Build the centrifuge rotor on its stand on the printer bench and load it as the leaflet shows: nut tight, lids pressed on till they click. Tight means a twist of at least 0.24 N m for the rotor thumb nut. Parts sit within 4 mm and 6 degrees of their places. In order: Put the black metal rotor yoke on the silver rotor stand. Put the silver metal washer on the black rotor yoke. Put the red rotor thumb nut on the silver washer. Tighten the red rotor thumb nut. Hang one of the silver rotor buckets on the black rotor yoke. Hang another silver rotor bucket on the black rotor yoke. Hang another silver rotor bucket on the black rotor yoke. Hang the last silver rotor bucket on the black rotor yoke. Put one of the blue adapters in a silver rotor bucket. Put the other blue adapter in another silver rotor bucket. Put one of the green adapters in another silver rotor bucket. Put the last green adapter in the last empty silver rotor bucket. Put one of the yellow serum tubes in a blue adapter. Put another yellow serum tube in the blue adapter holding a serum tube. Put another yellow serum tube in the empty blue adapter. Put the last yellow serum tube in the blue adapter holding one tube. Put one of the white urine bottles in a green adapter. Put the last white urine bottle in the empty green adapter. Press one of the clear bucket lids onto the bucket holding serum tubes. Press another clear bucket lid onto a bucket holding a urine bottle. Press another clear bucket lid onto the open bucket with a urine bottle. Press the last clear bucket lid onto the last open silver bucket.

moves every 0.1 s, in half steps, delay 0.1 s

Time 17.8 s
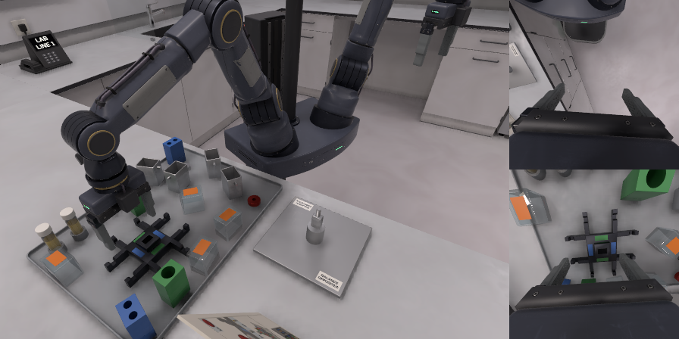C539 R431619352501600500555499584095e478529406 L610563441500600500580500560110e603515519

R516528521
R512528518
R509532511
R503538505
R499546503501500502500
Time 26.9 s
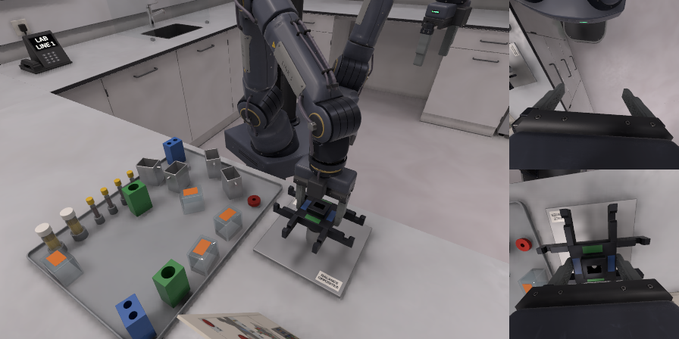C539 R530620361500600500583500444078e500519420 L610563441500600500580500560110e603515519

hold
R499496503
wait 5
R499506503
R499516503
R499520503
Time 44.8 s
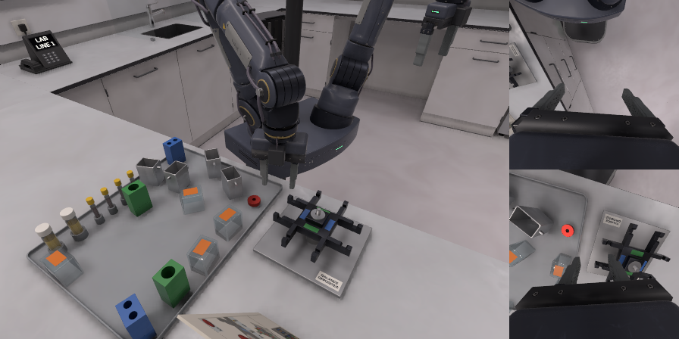C539 R509611377501600500598499480052e475517438 L610563441500600500580500560110e603515519

R471508523499462503500
R471510523501462502500
R473512522500464500500
R473512522500464500500
R473512522500464500500
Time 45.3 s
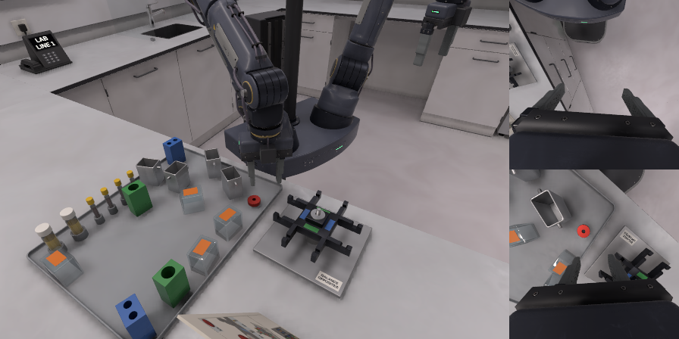C539 R501615383501600500598500519052e470518445 L610563441500600500580500560110e603515519

R474514523500462500500
R473514522500462500500
R475514521500464500500
R478512519500470500500
R484508513500478500500
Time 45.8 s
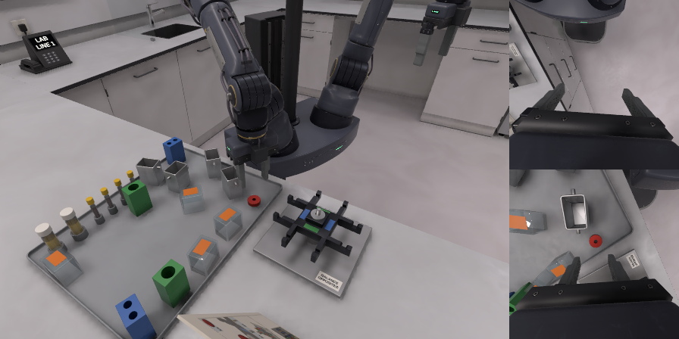C539 R494618388501600500588499548052e467519449 L610563442500600500580500560110e603515519

hold
R499500503
hold
hold
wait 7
R505508509
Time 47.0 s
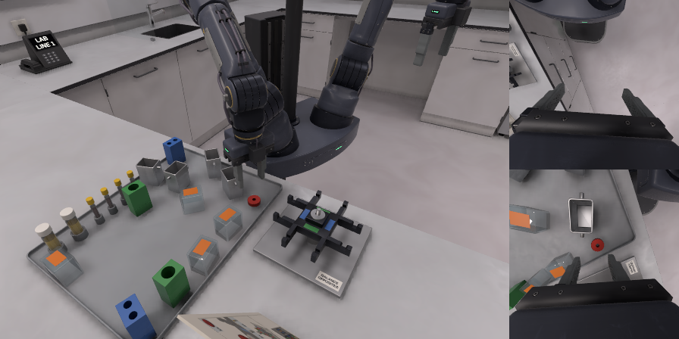C539 R493619389501600500584499554052e466519451 L610563442500600500580500560110e603515519

R509518516
R506532515
R504544507
R502556503
R499560503
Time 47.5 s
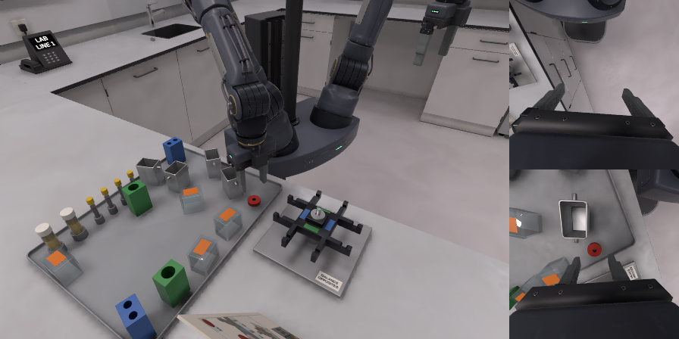C539 R495626392501600500584499554052e468518447 L610563442500600500580500560110e603515519

R497550504
R499538503498498501500
R498528501
R498520501500500500500
R499510503
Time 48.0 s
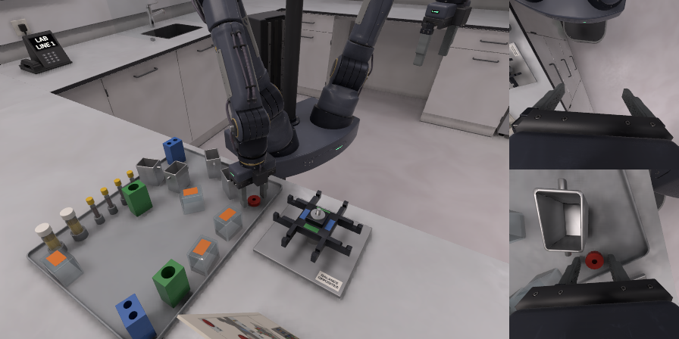C539 R494639392500600500584500555052e477517435 L610563441500600500580500560110e603515519

hold
hold
R501498502500500500495
hold
R500498500500500500495
hold
